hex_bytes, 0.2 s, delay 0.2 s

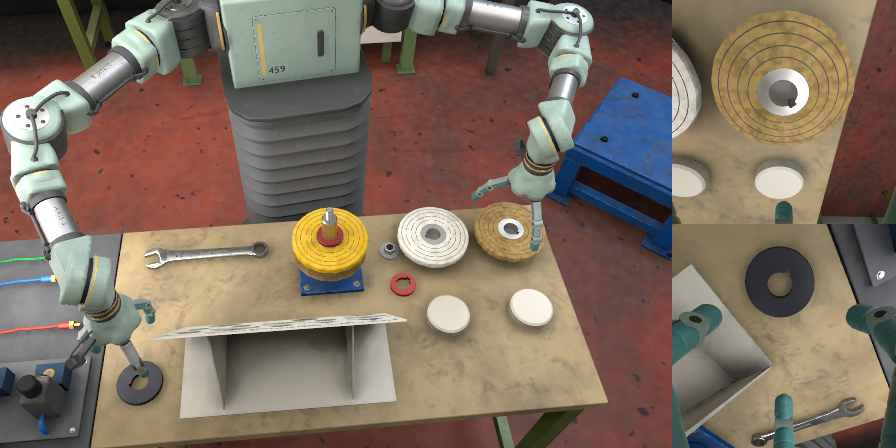R -378 1012 468, 0 100 1, -57 -1 82, 106, tips 0 -61 147, 53 30 147, -53 30 147. L 407 1023 792, 0 100 0, 79 0 61, 142, tips 0 98 136, 85 -49 136, -85 -49 137. Base. Camera 1936, 0 80 59, 100 0 0

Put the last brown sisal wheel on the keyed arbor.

80D7FA80C800800800418800800800800800800800800800800800800800800800000800800800800800800800800800800800800
